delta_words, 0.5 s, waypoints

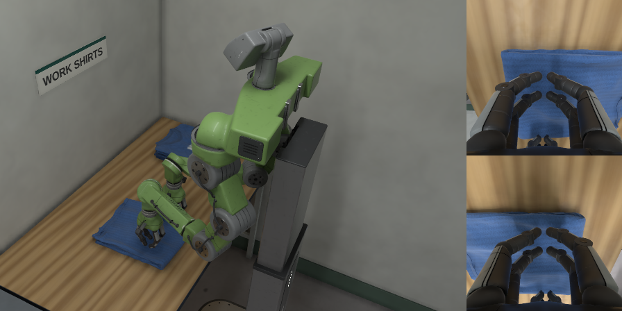R -129 1321 1367, -1 100 0, 92 1 -40, 6, tips 18 -11 147, 18 11 147, -18 11 147, -18 -11 147. L -198 1321 1208, -1 100 0, -92 -1 40, 6, tips 18 11 147, 18 -11 147, -18 -11 146, -18 11 147. Base. Camera 2195, 5 59 80, 100 -9 0

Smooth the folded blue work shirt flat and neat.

R right 34 down 35 near 15 tipaway 0 open 1t500500500i500500500m500500500r500500500 L right 33 down 36 near 15 tipaway 0 open 1t500500501i500500500m500500501r500500500 B500500500
